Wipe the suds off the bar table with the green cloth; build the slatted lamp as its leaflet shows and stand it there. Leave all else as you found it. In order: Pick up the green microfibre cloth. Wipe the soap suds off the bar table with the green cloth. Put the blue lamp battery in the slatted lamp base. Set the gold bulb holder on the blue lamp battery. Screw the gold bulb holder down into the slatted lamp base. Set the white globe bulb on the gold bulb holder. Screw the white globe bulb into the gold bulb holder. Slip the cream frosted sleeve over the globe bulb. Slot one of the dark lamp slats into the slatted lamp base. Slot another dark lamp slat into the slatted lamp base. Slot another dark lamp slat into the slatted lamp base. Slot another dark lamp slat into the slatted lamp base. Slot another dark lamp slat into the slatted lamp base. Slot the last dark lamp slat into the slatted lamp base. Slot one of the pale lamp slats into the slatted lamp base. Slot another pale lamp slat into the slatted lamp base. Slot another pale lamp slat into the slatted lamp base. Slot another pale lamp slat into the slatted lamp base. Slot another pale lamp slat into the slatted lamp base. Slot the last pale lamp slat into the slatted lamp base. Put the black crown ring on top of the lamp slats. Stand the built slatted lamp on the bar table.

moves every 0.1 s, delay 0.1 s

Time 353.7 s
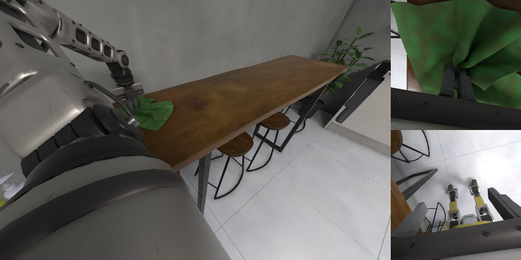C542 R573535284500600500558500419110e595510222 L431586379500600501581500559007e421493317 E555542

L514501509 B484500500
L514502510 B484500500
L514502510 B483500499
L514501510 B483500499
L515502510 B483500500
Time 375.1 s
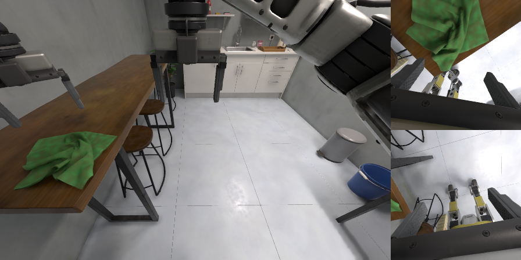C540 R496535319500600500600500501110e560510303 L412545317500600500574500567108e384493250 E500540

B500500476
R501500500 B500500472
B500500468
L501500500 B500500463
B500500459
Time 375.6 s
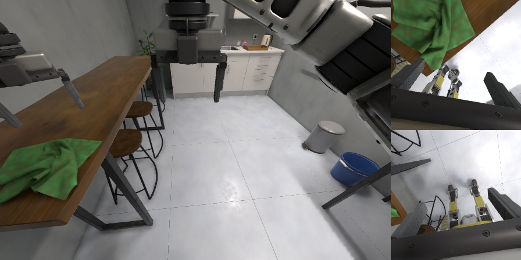C540 R496535319500600500600500501110e560510303 L412545317500600500574500567108e384493250 E500540

L501500500500501500500 B500500455
B500500451
B500500447
L500500501 B500500443
B500500440
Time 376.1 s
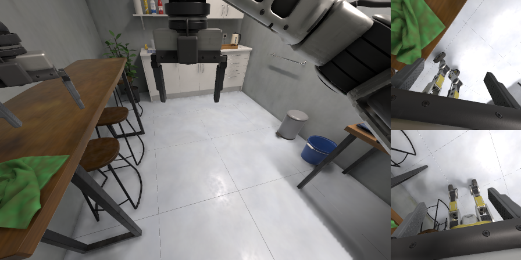C540 R496535319500600500600500501110e560510303 L412545317500600500575500566108e384493250 E500540

B500500437
B500500433
R501500500 B500500430
B500500428
B500500425
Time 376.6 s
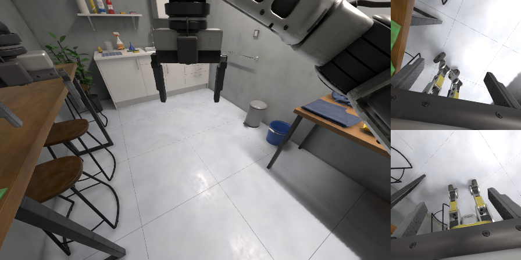C540 R497535319500600500600500501110e563511301 L412545317500600500575500566108e385492254 E500540

B500500423
L501500500 B500500421
B500500419
B500500417
B500500416
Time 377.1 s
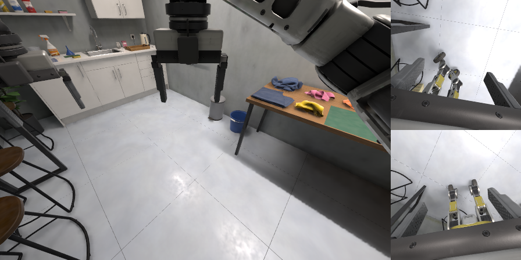C540 R497535319500600500600500501110e560511303 L413545317500600500575500566108e385492251 E500540

B500500415
B500500415
B500500414
B500500413
B500500413
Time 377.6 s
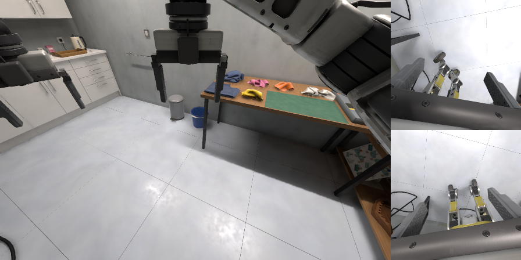C540 R497535319500600500600500501110e563511301 L413545317500600500575500566108e386492254 E500540

B500500414
B500500414
B500500414
B500500415
B500500417
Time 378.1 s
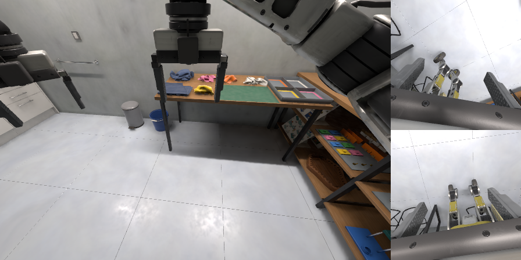C540 R497535319500600500600500501110e563511301 L413545317500600500575500566108e386492254 E500540

B500500419
B500500420
B500500422
B500500424
B500500427
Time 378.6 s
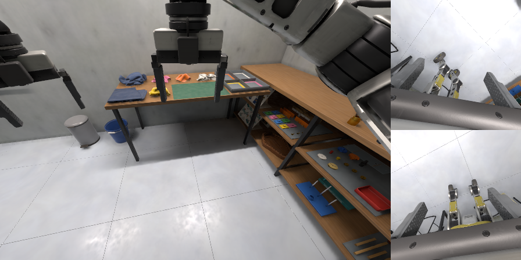C540 R497535319500600500600500501110e560511303 L413545317500600500575500566108e385492251 E500540

B500500430
B500500432
B500500435
B500500438
B500500442
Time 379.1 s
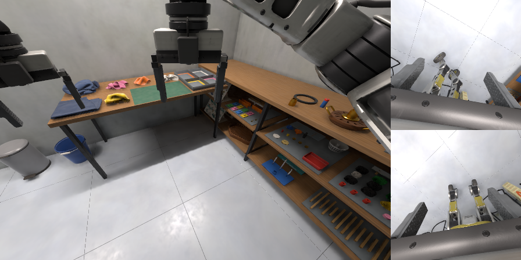C540 R497535319500600500600500501110e560511303 L413545317500600500575500566108e385492251 E500540

L499500499 B500500446
B500500450
R499500500 B500500453
B500500457
B500500461
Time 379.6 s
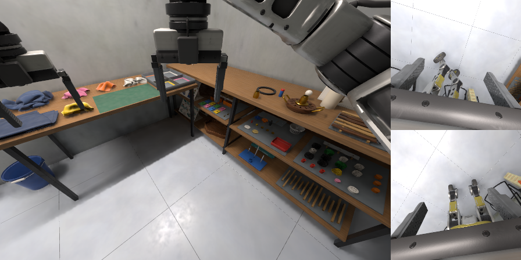C540 R496535319500600500600500501110e561511302 L412545317500600500575500566108e385493252 E500540

B500500466
B500500470
B500500475
L499500500 B500500480
B500500484
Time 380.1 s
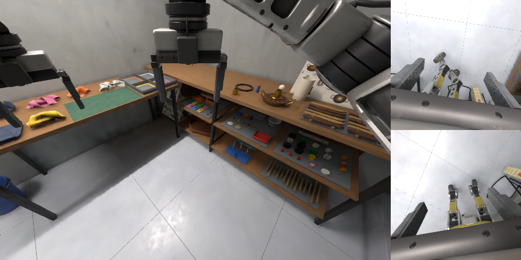C540 R496535320500600500600500501110e561510302 L412545317500600500575500566108e385493251 E500540

R499500500 L499500499 B500500488
B500500493
hold
B505500497
B511500493
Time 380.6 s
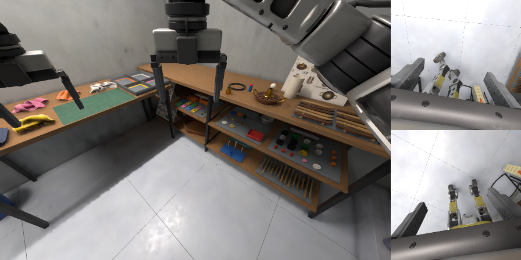C540 R496535320500600500600500501110e560510303 L412545317500600500575500566108e384493250 E500540

B519500488
B526500484
B533499480
B539499476
L501500502 B544499472
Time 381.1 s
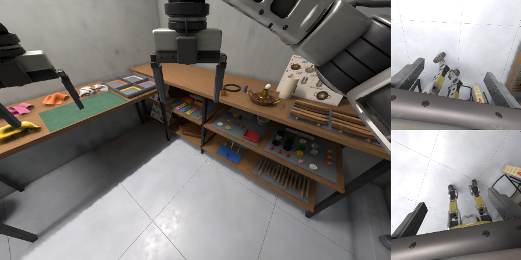C540 R496535320500600500600500501110e560510303 L412545317500600500575500566108e384493250 E500540

B549499469
B555498466
R501500500 B559498463
B563498460
B566497458
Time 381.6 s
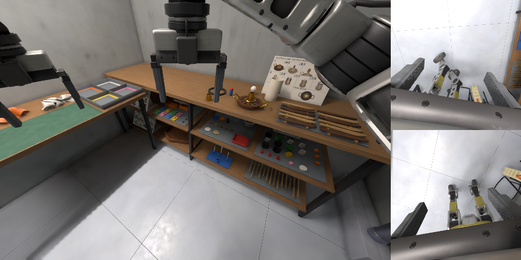C540 R496535319500600500600500501110e560510303 L412545317500600500575500566108e384493250 E500540

B569497457
B570497456
B571497455
B572497454
L501500500 B572497455
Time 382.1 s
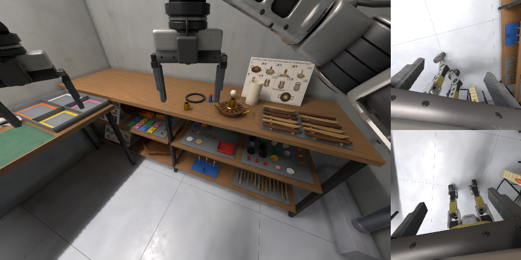C540 R496535319500600500600500501110e560510303 L412545317500600500575500566108e385493250 E500540

B571497456
B569497457
B566497458
B563498460
B560498462
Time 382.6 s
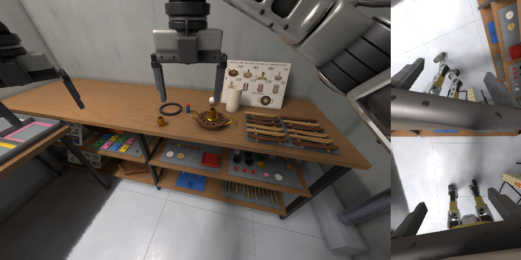C540 R496535319500600500600500501110e561510305 L412545317500600500575500566108e385492255 E500540

B556498465
B550498468
B545499471
B539499475
L499500499 B533500479
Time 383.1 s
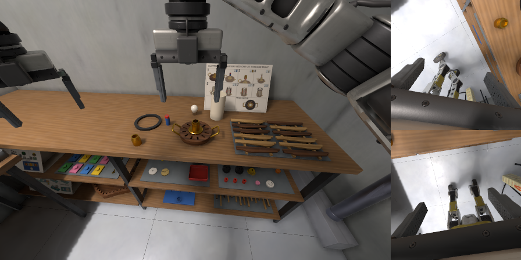C540 R496535319500600500600500501110e561510304 L412545317500600500575500566108e385493253 E500540

B527500483
R499499499 L499499498 B520500488
B513500492
hold
hold
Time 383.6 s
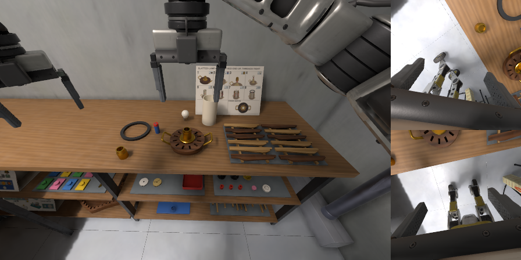C540 R496535319500600500600500501110e560510302 L412545317500600500575500566108e384493250 E500540

hold
hold
hold
hold
hold
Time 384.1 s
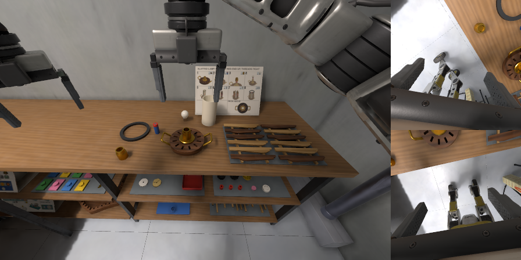C540 R496535319500600500600500501110e560510303 L412545317500600500575500566108e384493250 E500540

hold
B507500500
B520500499
B532500499
B533500499
B523500499
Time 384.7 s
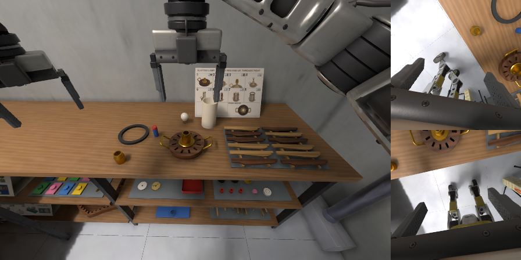C540 R496535319500600500600500501110e560510304 L412545317500600500575500566108e384493252 E500540

hold
hold
B499500500
B502500500
B504500500
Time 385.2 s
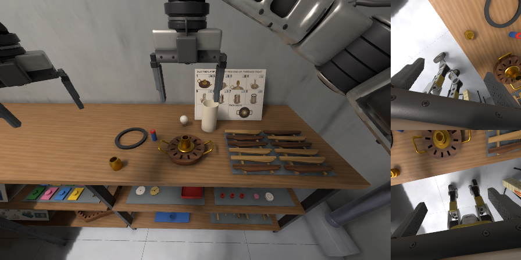C540 R496535320500600500600500501110e560510303 L412545317500600500575500566108e384493251 E500540

B505500500
B505500500
B506500500
B507500500
B508500500
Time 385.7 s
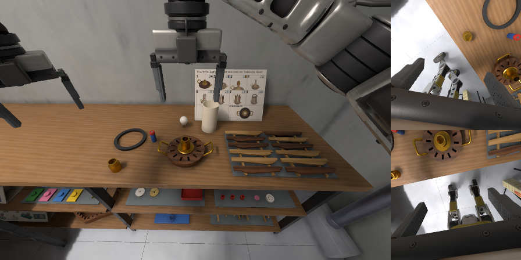C540 R496535319500600500600500501110e560510303 L412545317500600500575500566108e384493251 E500540

B508500500
B509500500
B509500499
B510500499
B510500500
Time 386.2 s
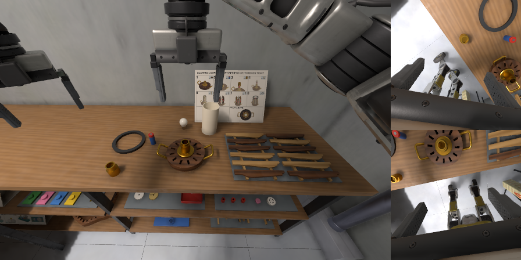C540 R496535319500600500600500501110e560510303 L412545317500600500575500566108e384493250 E500540

B511500500
B511500500
B511500499
B510500499
B510500500
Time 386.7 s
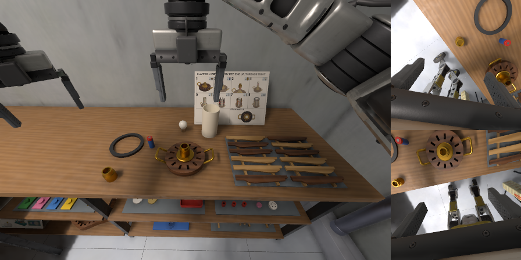C540 R496535319500600500600500501110e560510303 L412545317500600500575500566108e384493251 E500540

B510500500
B511500500
B511500500
B510500500
B509500499
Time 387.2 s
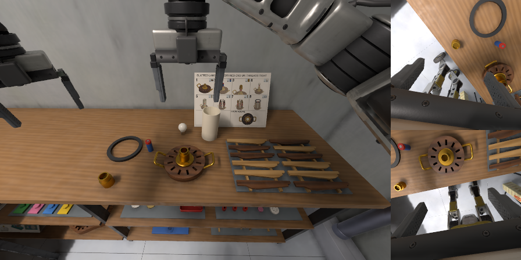C540 R496535319500600500600500501110e560510303 L412545317500600500575500566108e384493250 E500540

B508500499
B508500500
B508500500
B507500500
B506500500
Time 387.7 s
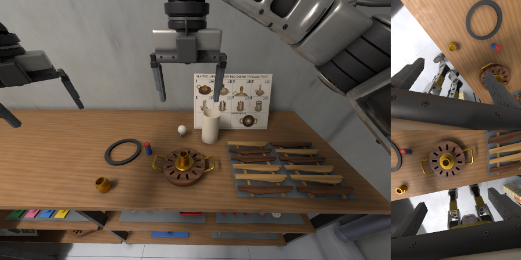C540 R496535319500600500600500501110e560510303 L412545317500600500575500566108e384493250 E500540

B505500500
B504500500
B503500500
B503500500
hold
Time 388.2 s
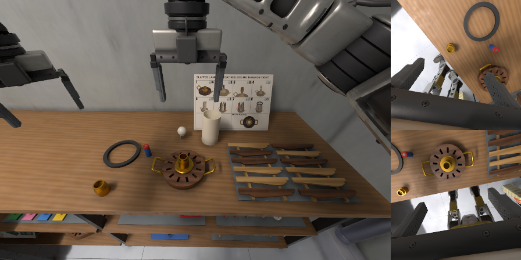C540 R496535319500600500600500501110e560510303 L412545317500600500575500566108e384493250 E500540

hold
hold
hold
hold
hold
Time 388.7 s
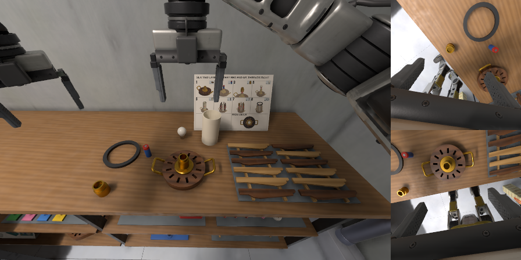C540 R496535319500600500600500501110e560510303 L412545317500600500575500566108e384493250 E500540

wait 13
R500504500e500504500 L500504500e500504500
R500512500e500512500 L500512500e500512500
R500519500e500519500 L500519500e500519500
R500523500e500522500 L500523500e500522500
R500524500e501523500 L500524500e500522500
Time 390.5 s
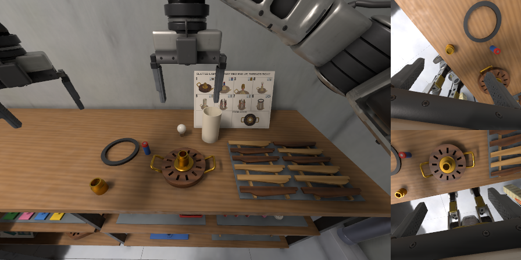C540 R496536319500600500600500501110e560511303 L412545317500600500575500566108e384493250 E500540

R500521500e500521500 L500521500e500521500
R500514500e499516500 L500514500e500516500
R500505500
L500500500
hold
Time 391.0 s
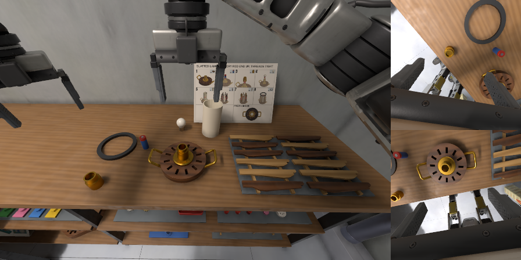C540 R496535319500600500600500501110e560511303 L412545317500600500575500566108e384493250 E500540

hold
hold
E498503
E490516
E481530
E478534
